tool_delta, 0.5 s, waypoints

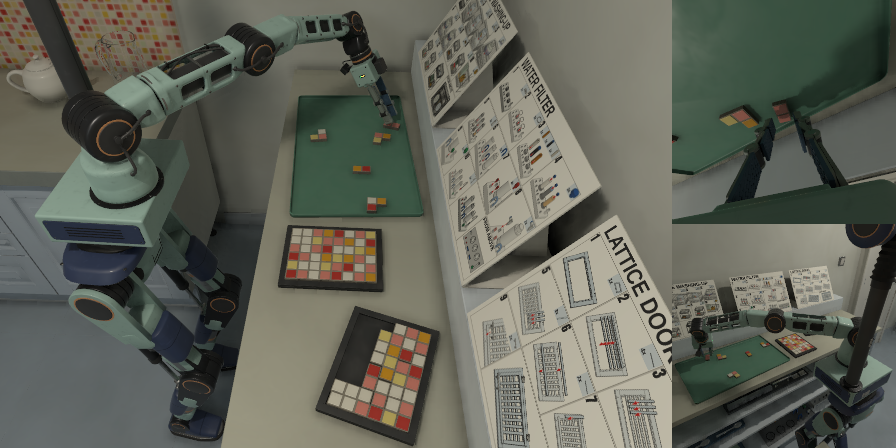R 167 784 1207, 47 87 -17, 35 0 94, 34. Base. Camera 835, 1 73 69, 100 -1 0

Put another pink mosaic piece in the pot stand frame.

R507499516 B500500500
